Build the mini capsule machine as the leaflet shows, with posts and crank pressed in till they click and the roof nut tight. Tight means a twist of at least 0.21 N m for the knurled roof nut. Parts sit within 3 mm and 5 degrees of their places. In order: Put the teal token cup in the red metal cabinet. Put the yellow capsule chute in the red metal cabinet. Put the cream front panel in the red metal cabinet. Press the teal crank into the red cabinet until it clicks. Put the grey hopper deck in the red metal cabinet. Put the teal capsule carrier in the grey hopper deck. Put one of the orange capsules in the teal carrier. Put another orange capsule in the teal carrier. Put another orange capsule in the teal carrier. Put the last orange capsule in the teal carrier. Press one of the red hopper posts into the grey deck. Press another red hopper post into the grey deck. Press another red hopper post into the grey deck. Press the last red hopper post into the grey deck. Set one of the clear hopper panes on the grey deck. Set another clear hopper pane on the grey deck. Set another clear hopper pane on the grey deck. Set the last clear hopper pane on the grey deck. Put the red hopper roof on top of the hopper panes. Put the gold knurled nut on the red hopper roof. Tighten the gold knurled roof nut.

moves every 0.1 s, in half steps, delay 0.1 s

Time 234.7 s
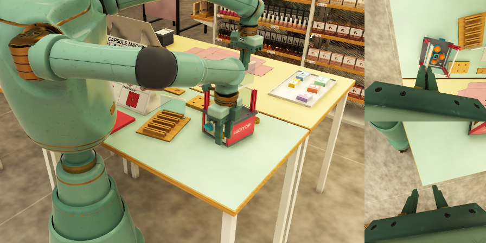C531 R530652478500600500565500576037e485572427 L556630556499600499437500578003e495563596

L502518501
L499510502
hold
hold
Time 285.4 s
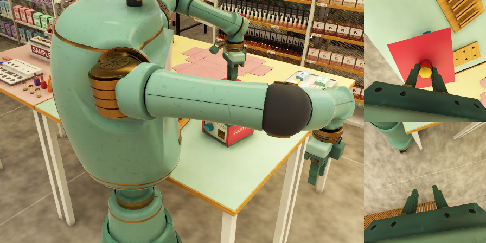C531 R585652434500600500565500576037e540571383 L547647568500600500490500600031e489579611

L499498502500614500500
L499498502500614500500
L499498502500614500500
L499498502500614500500
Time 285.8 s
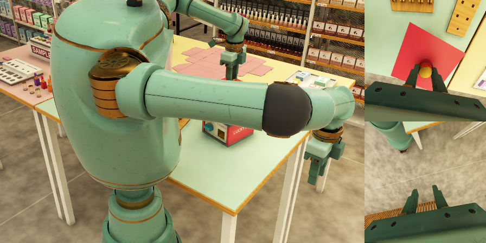C531 R585652434500600500565500576037e540571383 L547647568500600500568500573031e489579611

L500498503500614500500
L500498503500612500500
L500498503500612500500
L500498503502614501500
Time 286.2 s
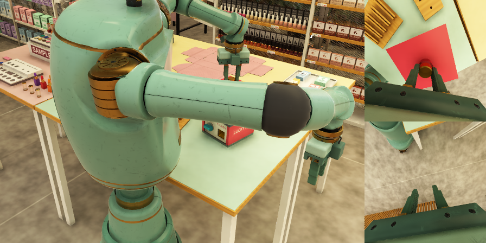C531 R585652434500600500565500576037e540571383 L547647568500600500600500497031e489579611

L500498503500614500500
L500498503500614500500
L500498503500614500500
L503498503500614500500
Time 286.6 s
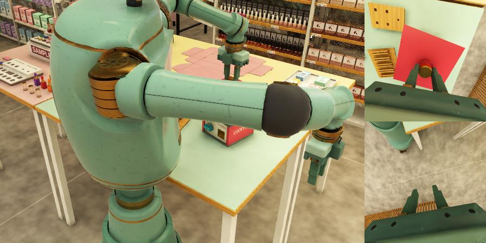C531 R585652434500600500565500576037e540571383 L547647568499600500564500423031e489579611

L503498503501612498500
L503498503501614498500
L502498501500614500500
L502498501500614500500
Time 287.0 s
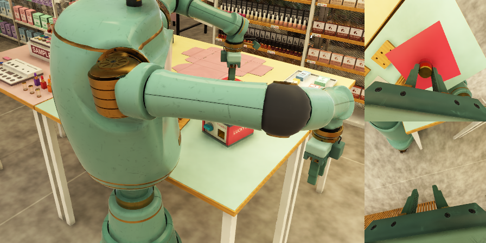C531 R585652434500600500565500576037e540571383 L547647568499600500484500401031e490580611

L502498501500614500500
L502498501500590500500
L502498501500542500500
hold
